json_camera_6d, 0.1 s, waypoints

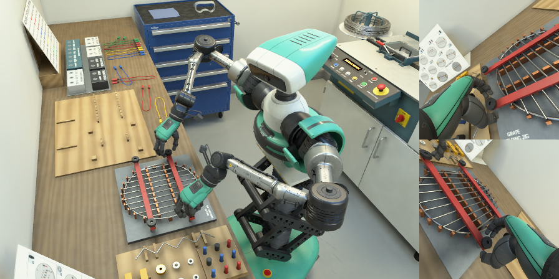R -165 46 1378, -2 77 63, -74 41 -53, 39, tips 15 20 124, 24 73 125, 6 74 125, -10 39 65, -21 39 59. L -63 234 1144, -2 77 63, 89 -27 36, 39, tips 15 -20 124, 23 -74 126, 7 -74 125, -10 -41 64, -22 -39 59. Base. Camera 965, 1 -78 -63
{"right": {"position": [-0.165, 0.046, 1.378], "rotation": [0.670, 0.481, -0.566, -0.742, 0.411, -0.529], "gripper": 0.039, "thumb": [0.015, 0.020, 0.124], "index": [0.024, 0.073, 0.125], "middle": [0.006, 0.074, 0.125], "ring": [-0.010, 0.039, 0.065], "little": [-0.021, 0.039, 0.059]}, "left": {"position": [-0.063, 0.234, 1.144], "rotation": [-0.453, -0.572, 0.683, 0.891, -0.274, 0.362], "gripper": 0.039, "thumb": [0.015, -0.020, 0.124], "index": [0.023, -0.074, 0.126], "middle": [0.007, -0.074, 0.125], "ring": [-0.010, -0.041, 0.064], "little": [-0.022, -0.039, 0.059]}, "base": [0.000, 0.000, 0.000]}

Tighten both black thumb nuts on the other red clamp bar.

{"right": {"position": [-0.167, 0.046, 1.378], "rotation": [0.986, 0.119, -0.117, -0.166, 0.614, -0.772], "gripper": 0.039, "thumb": [0.015, 0.021, 0.124], "index": [0.024, 0.072, 0.125], "middle": [0.006, 0.072, 0.125], "ring": [-0.010, 0.039, 0.065], "little": [-0.021, 0.039, 0.059]}, "left": {"position": [-0.063, 0.237, 1.144], "rotation": [-0.915, -0.263, 0.305, 0.402, -0.571, 0.716], "gripper": 0.039, "thumb": [0.015, -0.021, 0.124], "index": [0.023, -0.073, 0.126], "middle": [0.006, -0.072, 0.125], "ring": [-0.010, -0.041, 0.065], "little": [-0.021, -0.040, 0.058]}, "base": [0.000, 0.000, 0.000]}
